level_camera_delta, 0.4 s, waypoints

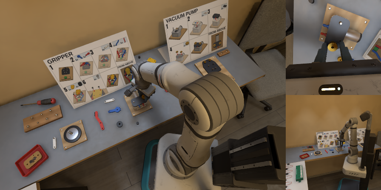R -21 761 395, 0 100 0, -75 0 67, 32. Base. Camera 1651, -3 88 47, 100 3 0

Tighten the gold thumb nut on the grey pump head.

R500500500501397500500 B499500500
